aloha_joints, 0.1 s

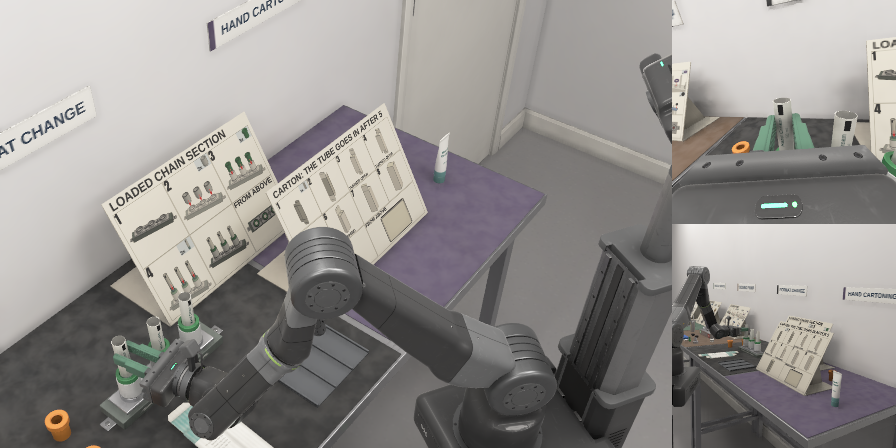R joints 13 56 85 41 -59 156, 670 -318 156, 68 -73 0, -73 -68 0, 23. Torso joints 501. Base. Camera 669 663 1307, -28 -69 -67, -93 37 2
[0.223, 0.981, 1.492, 0.719, -1.032, 2.719, 0.21, 0.501, 0.000, 0.000, 0.000]

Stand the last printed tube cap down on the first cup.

[0.223, 1.001, 1.488, 0.713, -1.044, 2.732, 0.18, 0.501, 0.000, 0.000, 0.000]
